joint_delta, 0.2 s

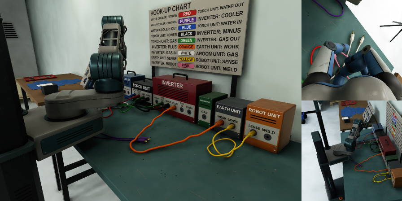R joints 40 -78 45 89 -59 58 8, 321 232 111, -59 12 -80, 20 98 0, 25, tips 0 -22 157, -12 0 130, 0 22 158, 23 0 97. Torso joints 594. Base. Camera -303 -678 391, 76 58 -28, 60 -80 -2

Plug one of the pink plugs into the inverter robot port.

R368615580440411550489499i500500500m500499499r500500502 B500500500
